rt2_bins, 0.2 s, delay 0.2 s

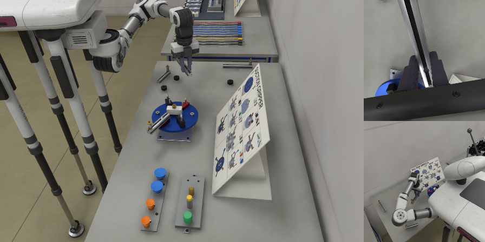R 566 22 169, 1 0 -100, 94 34 1, 20. Base. Camera 607 -1133 820, -5 77 -63, 100 2 -5

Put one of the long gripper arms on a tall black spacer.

0 110 97 136 127 128 130 255 128 128 128
